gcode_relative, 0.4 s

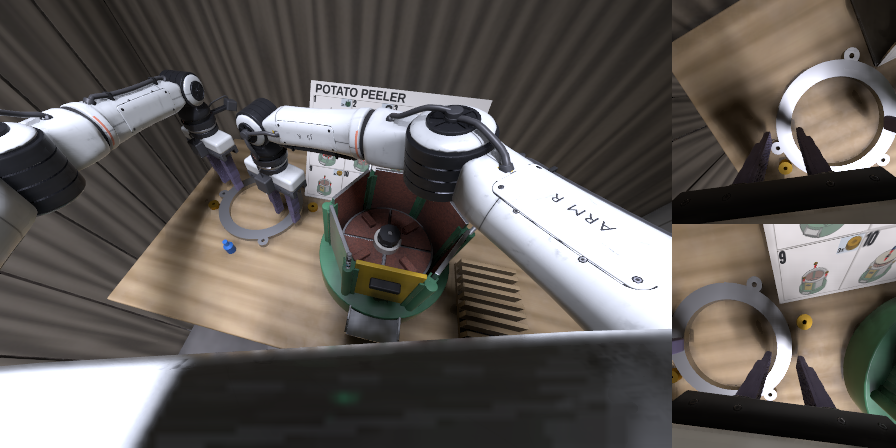R 507 107 44, 0 0 -100, -58 -81 0, 46. L 632 280 44, 0 0 -100, -58 -81 0, 45. Base. Head -3 56. Camera 141 -4 524, 56 -3 -83, -5 -100 0

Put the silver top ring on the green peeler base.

T1 G91 G1 X0.1 Y-0.2 Z-2.4
T2 G91 G1 X0.1 Y0.0 Z-2.4
